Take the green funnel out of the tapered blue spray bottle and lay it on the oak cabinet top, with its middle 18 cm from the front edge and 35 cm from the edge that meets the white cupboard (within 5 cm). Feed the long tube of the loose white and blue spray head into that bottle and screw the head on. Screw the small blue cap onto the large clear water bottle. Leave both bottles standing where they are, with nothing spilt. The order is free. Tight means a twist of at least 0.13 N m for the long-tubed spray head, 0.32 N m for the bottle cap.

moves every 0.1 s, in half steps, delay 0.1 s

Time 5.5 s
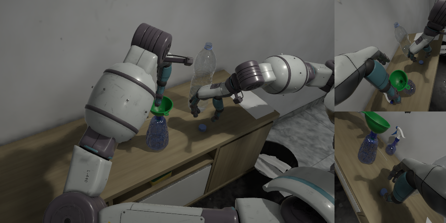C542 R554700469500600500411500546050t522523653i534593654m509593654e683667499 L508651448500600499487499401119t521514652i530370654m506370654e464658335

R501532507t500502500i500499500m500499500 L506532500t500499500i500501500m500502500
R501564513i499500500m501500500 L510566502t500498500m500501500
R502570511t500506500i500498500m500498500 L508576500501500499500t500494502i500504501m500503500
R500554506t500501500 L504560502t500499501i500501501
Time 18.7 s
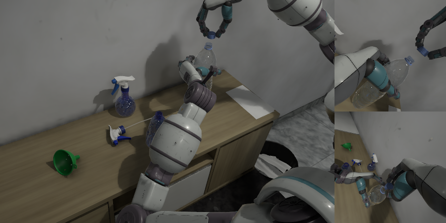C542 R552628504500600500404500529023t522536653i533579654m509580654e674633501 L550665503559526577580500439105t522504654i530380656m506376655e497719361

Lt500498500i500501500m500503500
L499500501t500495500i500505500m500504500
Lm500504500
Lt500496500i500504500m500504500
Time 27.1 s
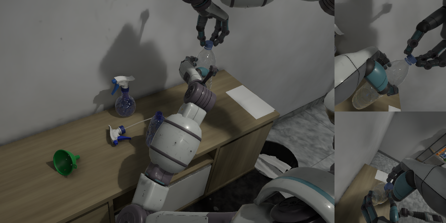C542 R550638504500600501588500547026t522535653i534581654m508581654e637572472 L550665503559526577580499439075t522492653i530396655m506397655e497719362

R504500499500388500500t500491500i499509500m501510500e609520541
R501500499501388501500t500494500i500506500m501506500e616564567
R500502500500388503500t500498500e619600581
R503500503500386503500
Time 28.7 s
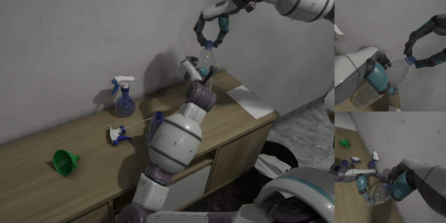C542 R552638503500600500405500532026t521535653i534580654m509582654e688608495 L550665503559526577580500440075t522492653i530396655m506397655e497719362

Rt503529490i498488496m499487495
R497498500500504500500t502525492
R500498500500520500500t502528491i498488497m500486495
R499500499500540500500e496468490
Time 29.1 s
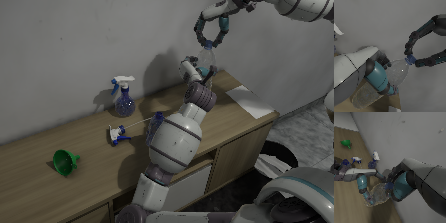C542 R552638503500600500406500533022t522538652i533579653m508582653e688607495 L550665503558526577580499440075t522492653i530396655m506397655e497719362

R499500499500562500500t502526491
R499500499500578500500e471460489
R499500499500584500500t503527490e454472494
R499502501501586499500t503526491
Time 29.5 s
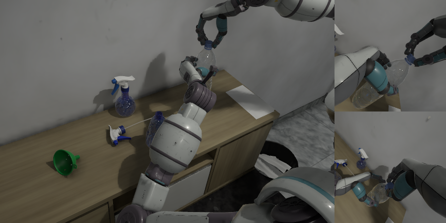C542 R551638503500600499425500566022t521538652i533579654m509582654e686601493 L550665503559526577580500439075t522492653i530396655m506397655e497719362

R499502501501586499500
R499500499503586497500
R499502499503586497500
R499502501500586497500t504524492i499489497e413460477
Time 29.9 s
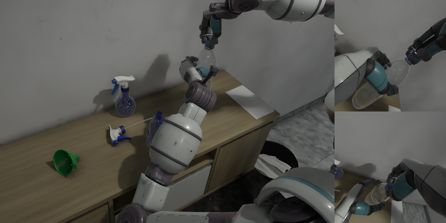C542 R551638503499600499477501597022t521538652i533579654m509582654e673594491 L550665503559526577580500439075t522492653i530396655m506397655e497719362

R499502501500584497500e413452468
R500502500502584496500
R500502500502586496500
R500504500500586497500t502523492i498491497m499488495e418476470
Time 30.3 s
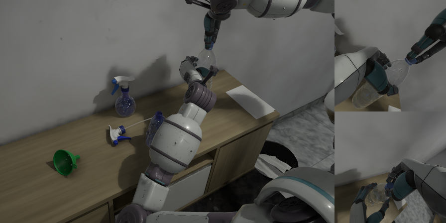C542 R551638503498600500536501593022t522538652i534579654m509582654e656586486 L550665503559526577580500439075t521492653i530396655m506397655e497719362

R499504501500586497500e421450450
R500502500499578496500m499488496e429442441
R499502499500562497500t502524492i498490497m500487496e442454450
R500504500499542499500t502525491i498489496m500487495e463472466
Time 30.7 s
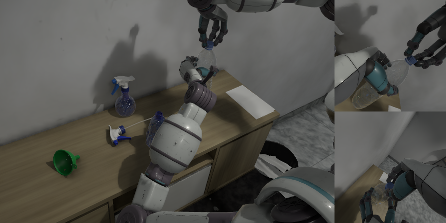C542 R550639503499600500583501556022t522538652i534579654m508582653e641578477 L550665502559526577580500439075t521492653i530397655m506397655e497719362

R501504501499522499500
hold
Rt502526491m500486495
hold
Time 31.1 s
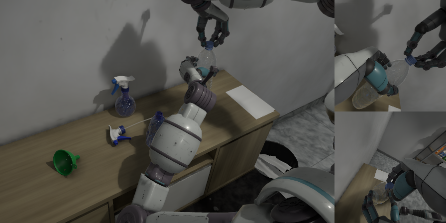C542 R550639504500600500592500539022t522538652i534579653m509582654e636575473 L550665502559526577580500439075t521492653i530397655m506397655e497720362

Rt501516495i499493498m500491497
R501502499500502500500t500503500i500499500m500498500
R500502500500504500500t500499500i500501500m499500500
R500502500500504500500m500501500e497494494
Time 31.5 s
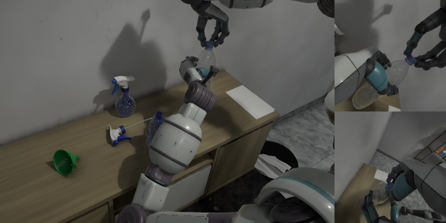C542 R551639503500600500593500538023t522537653i534579654m509582654e636575473 L550665502559526577580500439075t521492653i530397655m506397655e497720362

R499502499500486500500t500500499i500501500e509488495
R500500497500444500500i500501500m500501500
R501500499500406500500t500497500i500504500m500504500e575484513
R504500499499388501500t499491500i499508500m500508500
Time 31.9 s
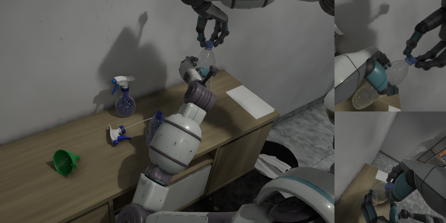C542 R550639503500600500586500551027t522535652i535581654m509583654e638573472 L549665503559526577580500439075t522492653i530397655m506397655e497719362

R503498497499386501500t499490500i499509500m500506500e612524544
R501498499499386501500t499494501i499505501m500503501e619574572
R501500501500386503500t500498501i500501501e620608582
R504500504500386503500m500499500
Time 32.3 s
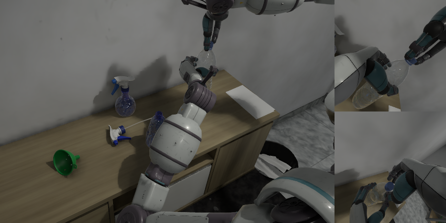C542 R550639502501600499524501597043t521527653i534590654m509590654e659578481 L550665502558526577580500440075t522492653i530397655m506397655e497719362

R506500503500388503500
R504496499498392504500
R503498500498396504500
R501498504498402504500e563566521
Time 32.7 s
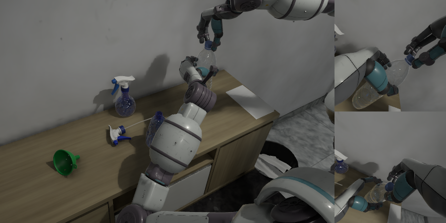C542 R551639502502600499447501585042t521527653i534589655m509589654e679595491 L550665503559526577580500440075t521492653i530397655m506397655e497719362

R501498504498406504500t500501500i500499500
R500496503498430504500t500504500i500496500m500496500
R501498501498464504500t500508500i500492500m500493500
R501498501500488503500t500510500i500494500m500490500
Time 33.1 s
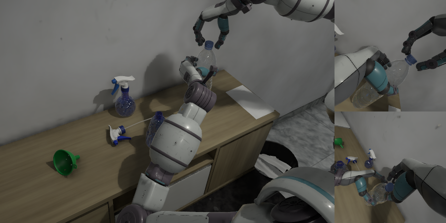C542 R551639503501600500407501537040t521528653i534588655m509589654e687607495 L550665503558526577580500440075t522492653i530397655m506397655e497719362

R500500500500496500500t500505500i500494500m500495500
R500502500500496500500t500501500i500495500m500495500
Rt501507498i499496499m500497499
R499502501499496501500t502519494i499492497m500492496
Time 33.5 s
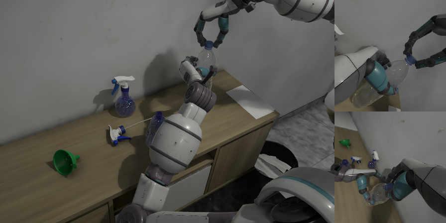C542 R552638503500600500405500531027t521534654i534580655m509581655e688608495 L550665503559526577580500440075t522492653i530397655m506397655e497719362

Rt503529490i498488496m499488495
R500500500500508500500t502526491i499489496
R500500500500526500500i498489497e503476492
R499500499500548500500t502528491i498487496m500486495
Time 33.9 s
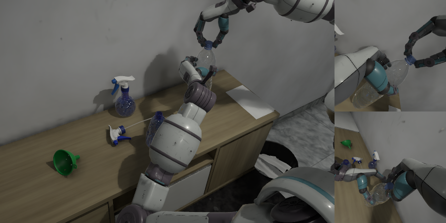C542 R552639503500600499405500532022t522537653i534578654m508580654e688609495 L550665503559526577580499440075t522492653i530396655m506397655e497719362

R499498499501568499500t502521493i498490497m500489496
R499500499501580499500t502521494m500490496e463468493
R497500500501586499500t502523493m500489496
R497500500501586499500t502524493i499489497m500488496
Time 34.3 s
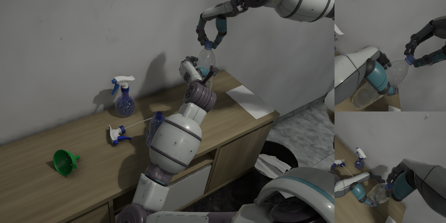C542 R551639503500600499428501569023t521536653i533578654m508580654e685601493 L550665503559526577580500439075t522492653i530397655m506397655e497719362

R499500499501586499500t502523493i499490497m500489496
R499502499501586499500
R499502499501584499500t502521493i498491497
R499502499502584496500t502520494m499490496e412460475
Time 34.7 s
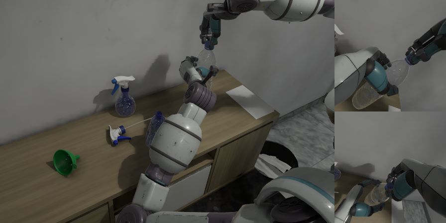C542 R551639503498600499481501598022t521537653i534578654m509581654e672594491 L550665503559526577580500439075t522492653i530397655m506397655e497719362

R499502499502586496500t502519494i498492497e411460471
R499502499500586497500
R499502499500584497500t502520494i499490497e416474471
R500502500499584496500t502522493m500489496e419462460
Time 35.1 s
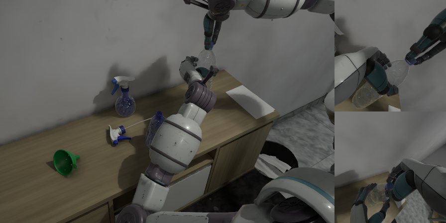C542 R551639503498600500541501591023t522537653i533579654m508580654e655587486 L550665502559526577580500439075t522492653i530397655m506397655e497720362

R499500499499586496500t501524493i498488497m500488496e421444445
R499500499500574497500e433446445
R499500499500558497500e448458453
R500502500499536499500t501522492e467476470
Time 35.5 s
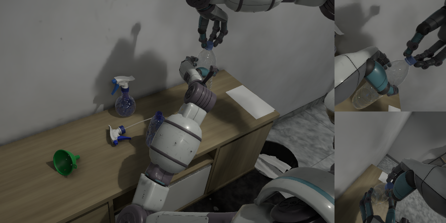C542 R550639503499600501584500554022t522537653i534579654m509581654e640578477 L550665502559526577580500439075t522492653i530397655m506397655e497719362

Rt501521494i498489497m500489496
Rt501519494i499490497m500490496
R501500499500500500500t501518494i499491497
hold
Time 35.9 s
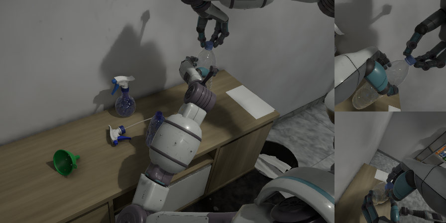C542 R551639503500600500592500539023t522537653i534579654m509581654e636574473 L550665502559526577580500439075t522492653i530397655m506397655e497719361

Rt500516496i498492498m499491497
Rt500508498i499496499m500496498
R499500499500502500500t500501500i500500501m500500501
R499500499500504500500t500499500i500501500m500501500
